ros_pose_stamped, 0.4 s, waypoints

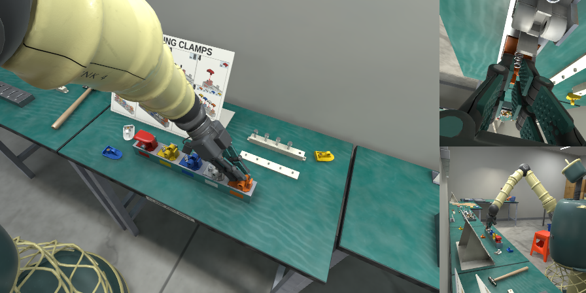R 682 -364 90, 18 -62 -76, 96 28 0, 10. Base. Camera 377 -571 637, 48 42 -77, 67 -74 1
pose: {position: {x: 0.6822, y: -0.3645, z: 0.0902}, orientation: {x: 0.564, y: 0.750, z: -0.205, w: 0.277}}
gripper: {position: 0.0098}
base: {forward: 0.0000, left: 0.0000, turn_left: 0.000}

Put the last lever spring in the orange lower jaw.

pose: {position: {x: 0.6822, y: -0.3645, z: 0.0842}, orientation: {x: 0.564, y: 0.750, z: -0.205, w: 0.277}}
gripper: {position: 0.0061}
